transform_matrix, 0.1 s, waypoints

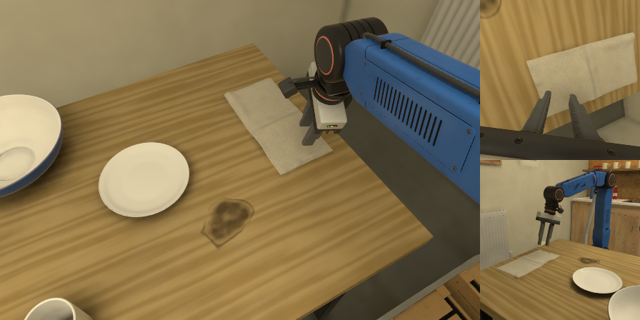R 157 -634 68, -5 -26 -96, -40 -88 26, 37. Camera 520 -246 647, -27 -54 -80, -89 46 -2
matrix: 0.914 -0.402 -0.054 0.157 -0.402 -0.877 -0.263 -0.634 0.058 0.262 -0.963 0.068; gripper: 0.037

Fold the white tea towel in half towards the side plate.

matrix: 0.843 -0.534 -0.065 0.151 -0.533 -0.813 -0.234 -0.661 0.073 0.231 -0.970 0.074
